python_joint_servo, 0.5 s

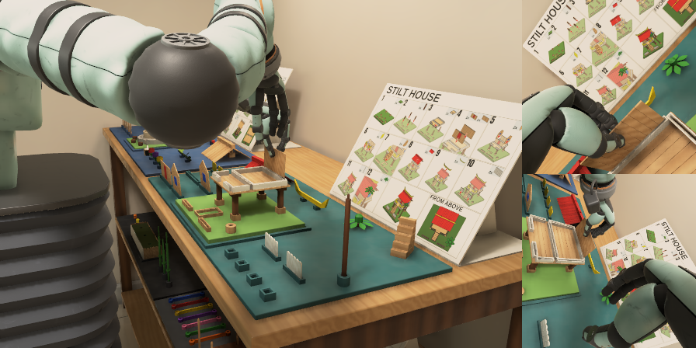R joints 41 70 -30 132 91 -83 51, 410 -192 228, 1 1 -100, 80 60 1, 40, tips 13 13 104, 18 66 105, 3 65 106. L joints 58 20 -51 95 57 -112 101, 518 4 141, 3 2 -100, -100 2 -3, 0, tips 13 -34 104, 18 -45 105, 4 -45 105. Torso joints 304. Base. Camera 77 -902 388, 40 87 -28, 91 -41 0
right.servo_j([0.718, 1.214, -0.519, 2.296, 1.592, -1.447, 0.893])
right.gripper.move(0.040)
right.move_thumb(0.013, 0.013, 0.104)
right.move_index(0.018, 0.066, 0.105)
right.move_middle(0.003, 0.065, 0.106)
left.servo_j([1.010, 0.348, -0.898, 1.664, 0.991, -1.954, 1.759])
left.gripper.move(0.000)
left.move_thumb(0.013, -0.034, 0.104)
left.move_index(0.018, -0.045, 0.105)
left.move_middle(0.004, -0.045, 0.105)
torso.move(0.304)
base.move(0.000, 0.000, 0.000)

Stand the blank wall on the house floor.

right.move_thumb(0.013, 0.012, 0.104)
right.move_index(0.018, 0.065, 0.105)
left.servo_j([0.996, 0.356, -0.912, 1.684, 0.947, -1.934, 1.766])
left.move_thumb(0.014, -0.041, 0.101)
left.move_index(0.017, -0.040, 0.103)
left.move_middle(0.004, -0.042, 0.104)
